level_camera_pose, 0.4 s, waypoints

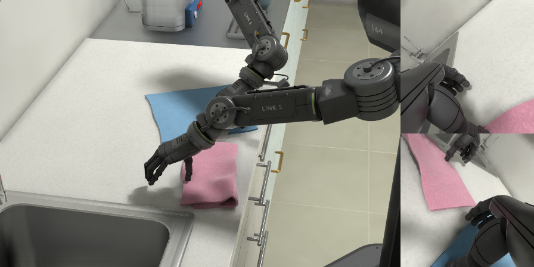R 48 866 1368, -14 99 -7, -85 -16 -50, 66, tips 13 0 104, 18 79 105, 4 79 105, -10 79 102, -23 79 90. L -89 864 1168, -15 99 -1, 98 15 11, 67, tips 12 1 104, 18 -79 105, 3 -79 105, -10 -79 102, -24 -80 90. Camera 886, -1 54 84, 100 2 0
R512717592486599493415484450066t500500500i500500500m500500500r500500500l500500500 L478716542485599499598515511067t500500500i500500500m500500500r500500500l500500500

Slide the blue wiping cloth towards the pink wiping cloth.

R512717592486599492415484450067t500500501 L475716542484599499598516511063t501496500
